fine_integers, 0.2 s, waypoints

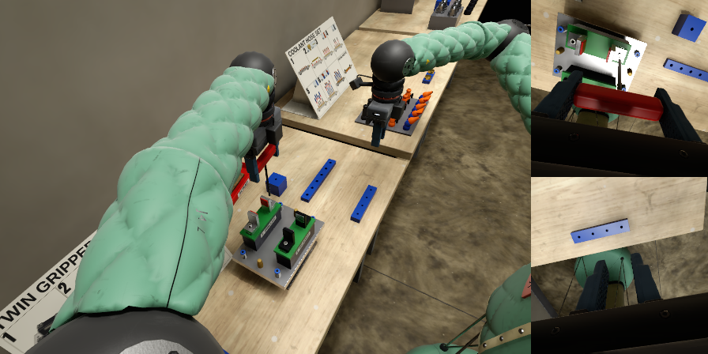R 524 -271 219, -1 1 -100, -1 -100 -1, 28. L 698 5 281, 0 0 -100, 7 -100 0, 83. Base. Camera 376 408 738, 45 -56 -70, -83 -54 -11
52360,-27067,21852,-31334,220,160,2779,69823,517,28131,31373,1176,-5,8309,0,0,0

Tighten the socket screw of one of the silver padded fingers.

52385,-27061,21865,-31320,219,148,2779,69854,462,28192,30168,8734,-8,6014,0,3,-3
